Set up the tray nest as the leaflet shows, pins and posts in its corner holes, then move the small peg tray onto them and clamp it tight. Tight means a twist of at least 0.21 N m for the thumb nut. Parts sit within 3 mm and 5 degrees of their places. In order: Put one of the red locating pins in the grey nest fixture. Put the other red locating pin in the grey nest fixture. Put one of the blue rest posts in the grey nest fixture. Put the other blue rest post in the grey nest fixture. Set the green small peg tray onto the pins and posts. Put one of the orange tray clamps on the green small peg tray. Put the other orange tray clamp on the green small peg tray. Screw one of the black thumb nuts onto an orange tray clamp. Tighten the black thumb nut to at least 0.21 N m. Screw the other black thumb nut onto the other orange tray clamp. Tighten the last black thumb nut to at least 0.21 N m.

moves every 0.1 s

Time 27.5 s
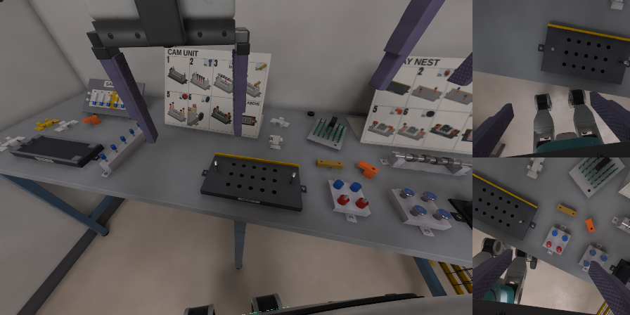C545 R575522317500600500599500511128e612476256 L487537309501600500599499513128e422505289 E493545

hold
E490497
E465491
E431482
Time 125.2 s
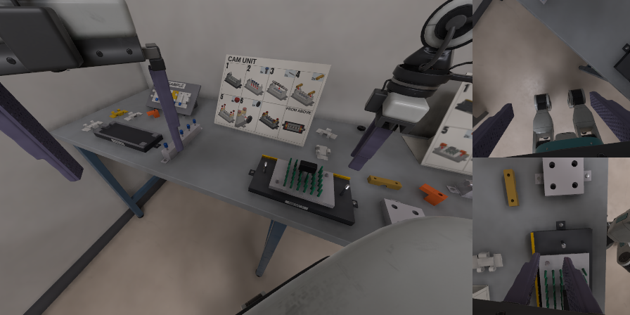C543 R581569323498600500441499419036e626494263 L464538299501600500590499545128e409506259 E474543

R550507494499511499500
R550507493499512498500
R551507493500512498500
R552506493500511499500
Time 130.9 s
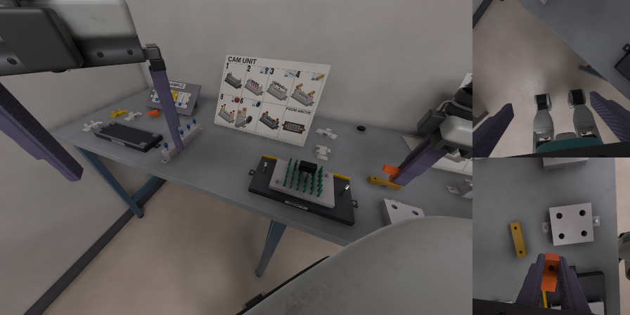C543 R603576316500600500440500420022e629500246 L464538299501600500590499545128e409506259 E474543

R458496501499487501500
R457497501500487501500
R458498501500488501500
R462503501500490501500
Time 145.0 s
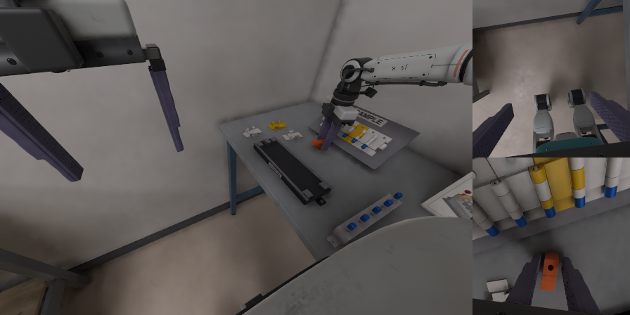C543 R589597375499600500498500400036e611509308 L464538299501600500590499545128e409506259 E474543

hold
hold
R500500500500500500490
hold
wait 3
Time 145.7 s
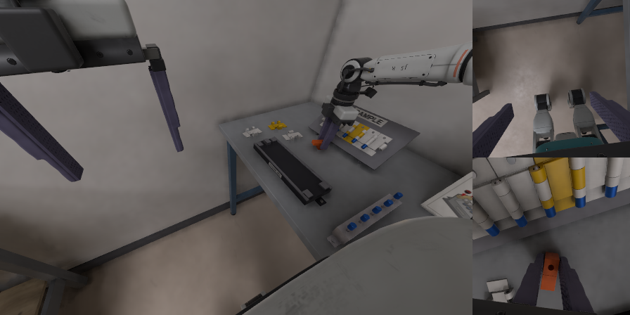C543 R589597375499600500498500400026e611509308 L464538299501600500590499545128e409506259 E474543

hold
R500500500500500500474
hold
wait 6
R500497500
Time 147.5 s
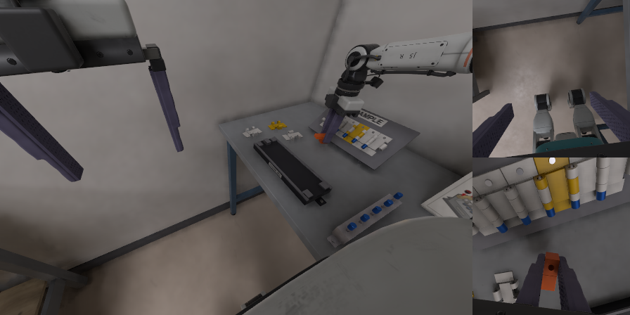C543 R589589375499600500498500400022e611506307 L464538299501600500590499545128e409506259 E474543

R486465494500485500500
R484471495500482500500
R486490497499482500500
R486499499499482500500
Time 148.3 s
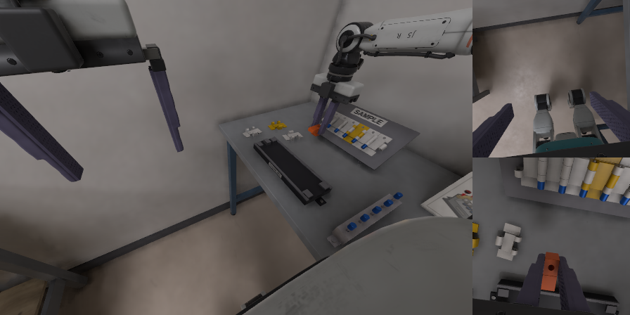C543 R577578373500600499548499412022e607501307 L464538299501600500590499545128e409506259 E474543

R486498499500483501500
R486498499500482501500
R486498499500482500500
R485497499500482500500
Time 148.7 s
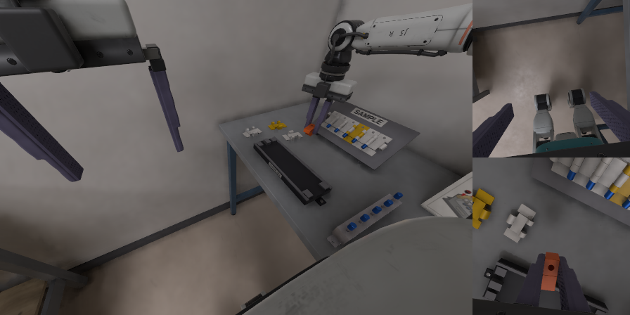C543 R571577373500600499570499428022e605501308 L464538299501600500590499545128e409506259 E474543

R485498499500483500500
R486498499500483500500
R487498499500482500500
R486498499500482500500
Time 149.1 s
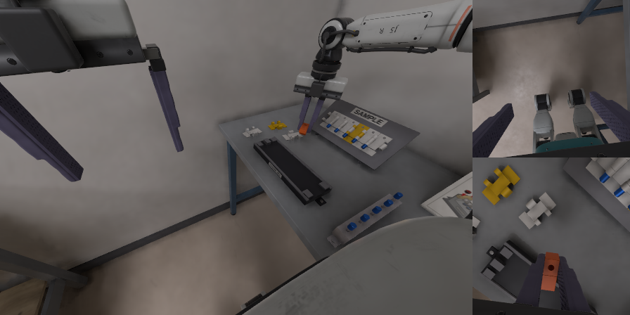C543 R565576373500600499586499450022e602500310 L464538299501600500590499545128e409506259 E474543

R486497498500482501500
R486497499500482501500
R486498499500483500500
R485498499500483500500
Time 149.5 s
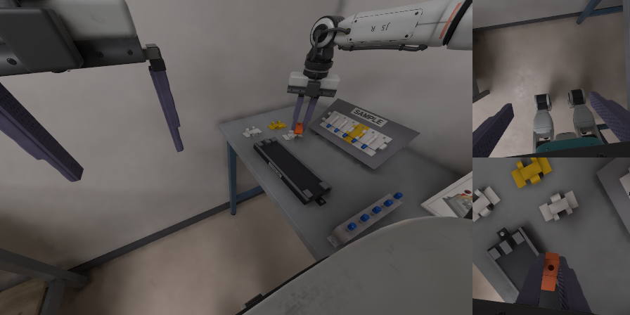C543 R559575373500600499597500475022e600499312 L464538299501600500590499545128e409506259 E474543

R485497499500482500500
R486497499500482500500
R486497499500483500500
R486498499500483500500
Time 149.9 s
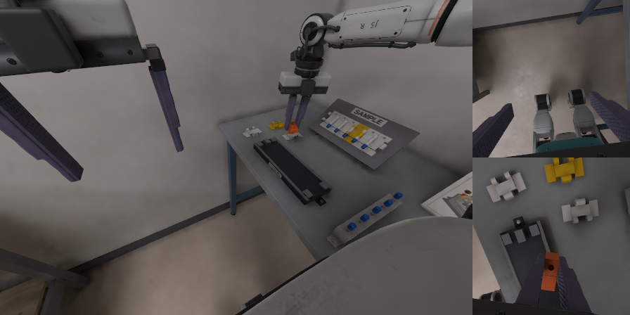C543 R553574373501600499600499502022e596498313 L464538299501600500590499545128e409506259 E474543

R485498499500482501500
R485498499500482501500
R486498500500482500500
R486497499501482500500
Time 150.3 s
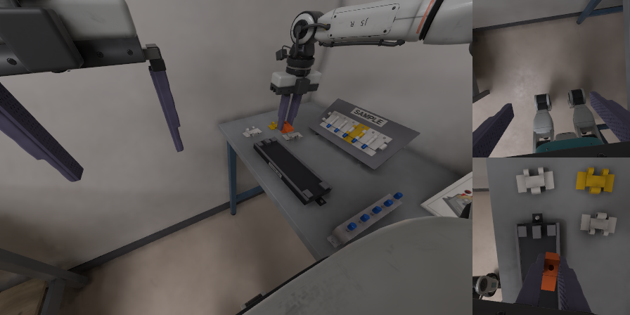C543 R546573373500600499596500529022e593498315 L464538299501600500590499545128e409506259 E474543

R487498499501484500500
R492498499500490500500
R497499500
hold
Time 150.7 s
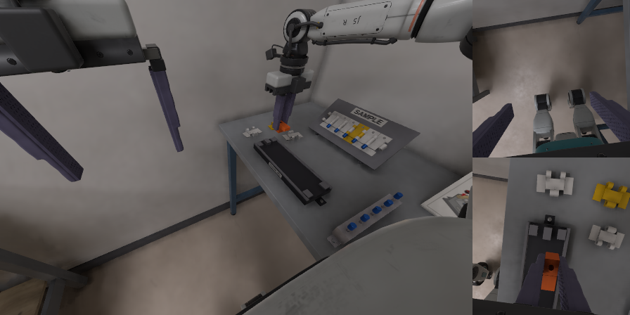C543 R542573373501600500590500544022e591498316 L464538299501600500590499545128e409506259 E474543

hold
hold
B496500500
B490500500
B484500500
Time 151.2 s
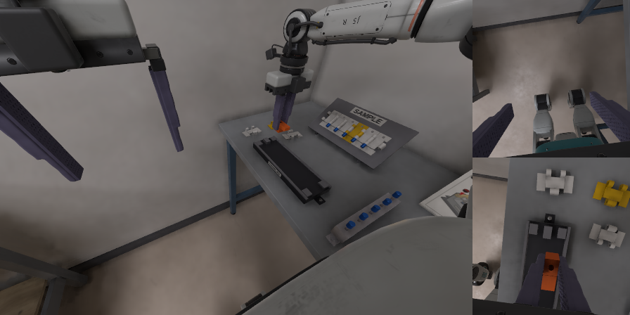C543 R542573373501600499590500543022e591498316 L464538299501600500590499545128e409506259 E474543

B477500500
B470500500
B464500500
B459500500
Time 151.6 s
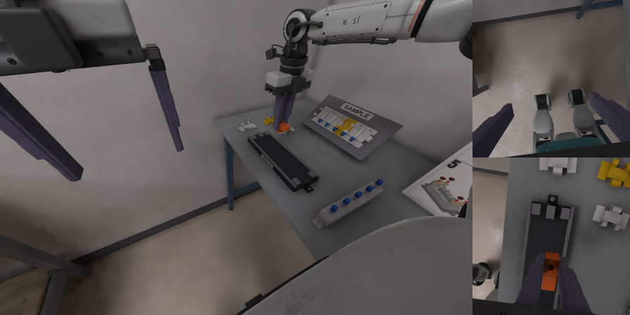C543 R542573373500600500590500543022e591498316 L464538299501600500590499545128e409506259 E474543

B454500500
B449500500
B444500500
B440500500
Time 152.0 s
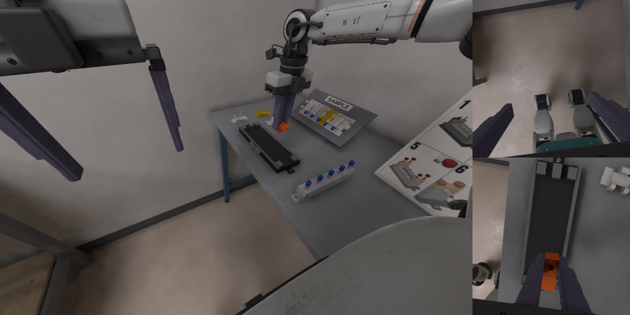C543 R542573373500600500590500543022e591498316 L464538299501600500590499545128e409506259 E474543

B436500500
B433500500
B431500500
B430500500
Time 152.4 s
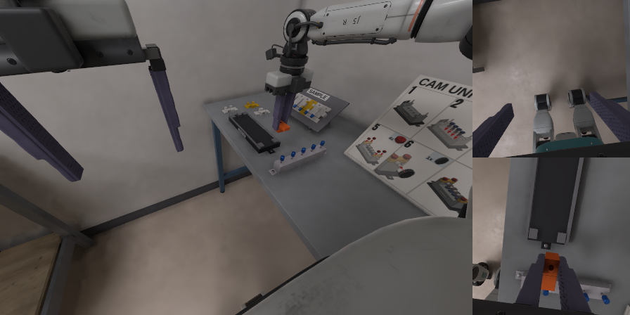C543 R542573373500600500590500543022e591498316 L464538299501600500590499545128e409506259 E474543

B429500500
B428500500
B428500500
B428500500
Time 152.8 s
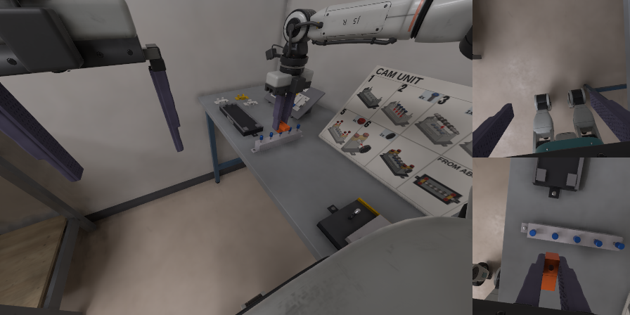C543 R542573373500600500590500543022e591498316 L464538299501600500590499545128e409506259 E474543

B430500500
B432500500
B435500500
B438500500
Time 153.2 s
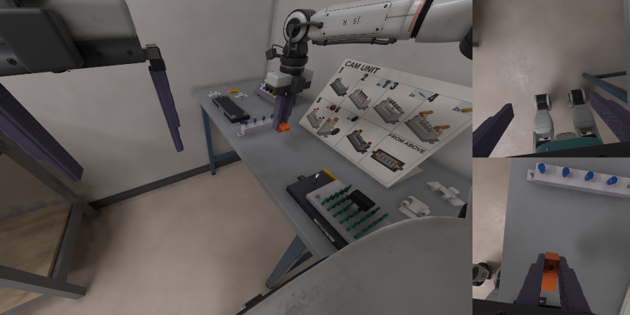C543 R542573373500600500590500543022e591498316 L464538299501600500590499545128e409506259 E474543

B442500500
B446500500
B450500500
B456500500
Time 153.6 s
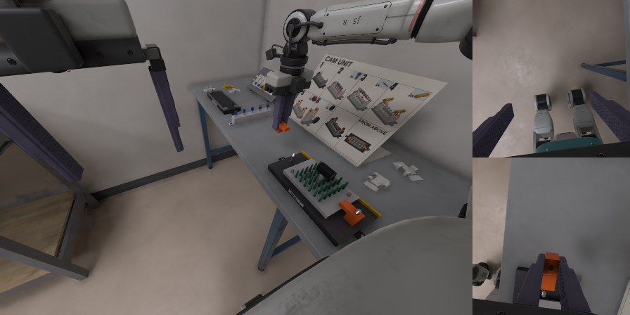C543 R542573373500600500590500543022e591498316 L464538299501600500590499545128e409506259 E474543

B462500500
B467500500
B473500500
B480500500
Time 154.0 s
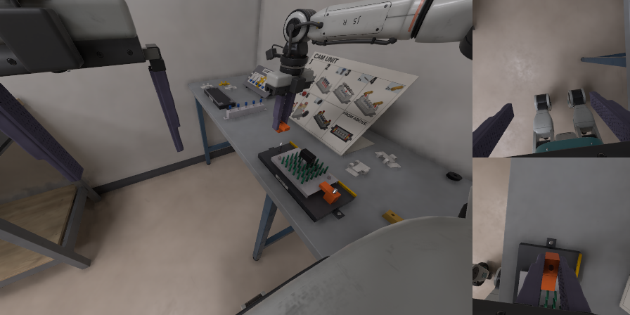C543 R542573373500600500590500543022e591498316 L464538299501600500590499545128e409506260 E474543

B487500500
B493500500
hold
hold
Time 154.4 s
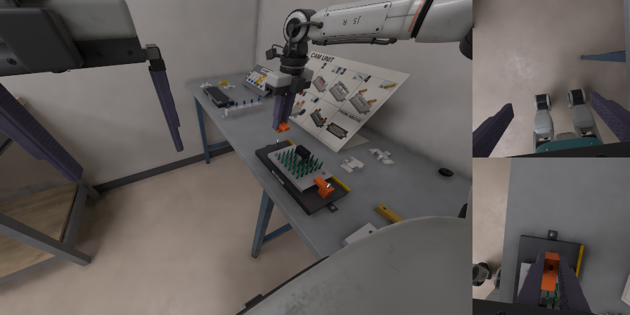C543 R542573373500600500590500543022e591498316 L464538299501600500590499545128e409506259 E474543

R500501500
R501508495500501500500
R503516492
R502516494
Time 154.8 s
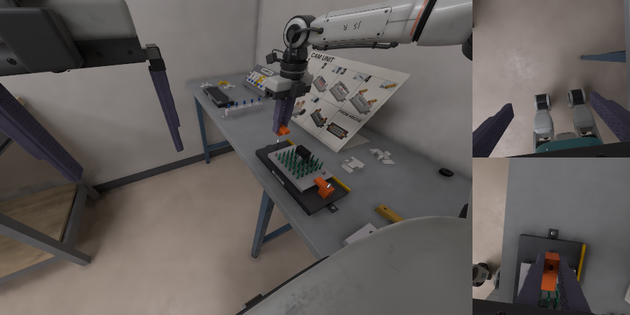C543 R543576371501600500591499543022e592498316 L464538299501600500590499545128e409506259 E474543

R500511498
R500506500
hold
hold
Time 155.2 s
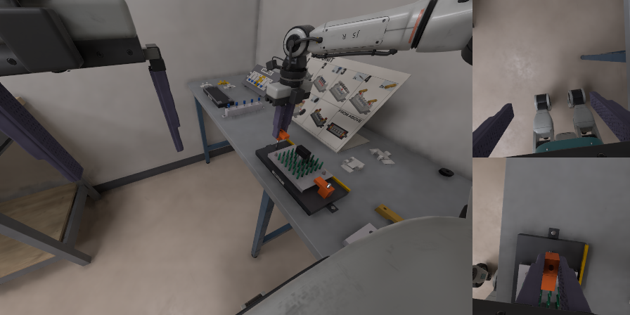C543 R543579371500600500590500543022e593499316 L464538299501600500590499545128e409506259 E474543

hold
R500501499
R500502499
R500502500
R500503500
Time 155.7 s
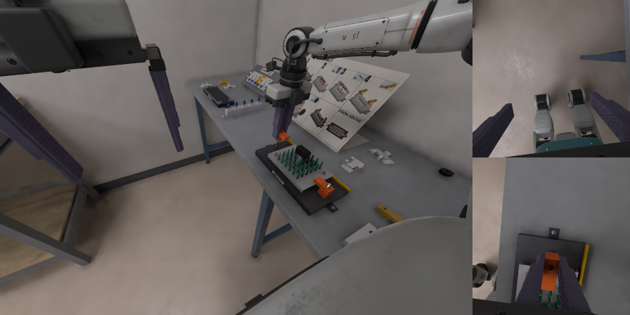C543 R543580371500600500590500543022e593500316 L464538299501600500590499545128e409506259 E474543

R500503500
R500503500
R500503500
R500503500
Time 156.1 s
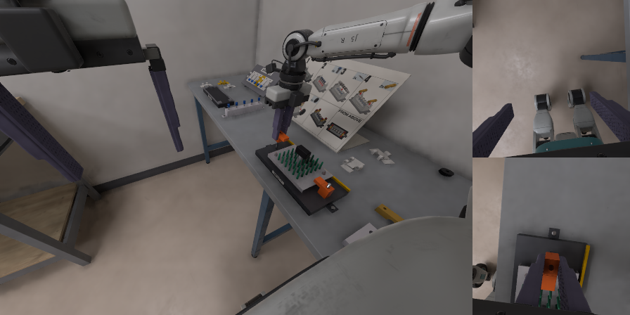C543 R543582371500600500590500543022e593500316 L464538299501600500590499545128e409506259 E474543

hold
hold
hold
R500502500
R500504500
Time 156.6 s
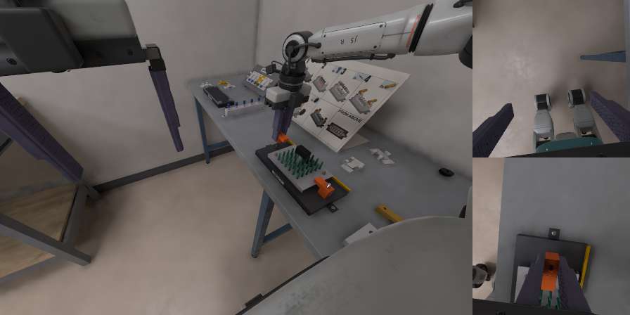C543 R543582371500600500590500543022e593500316 L464538299501600500590499545128e409506259 E474543

R500506500
R500506499
R500505500
R500505500
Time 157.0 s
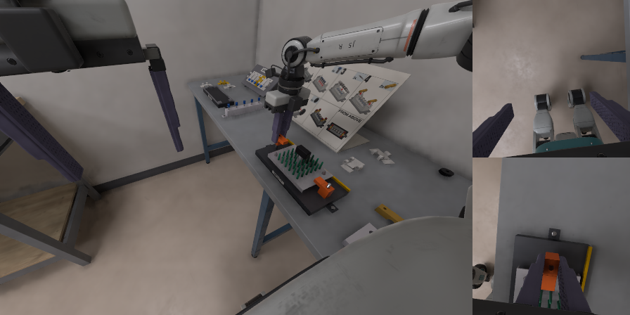C543 R543585371500600500591500543022e593501317 L464538299501600500590499545128e409506259 E474543

R500505500
R500505500
R500505500
R500505500
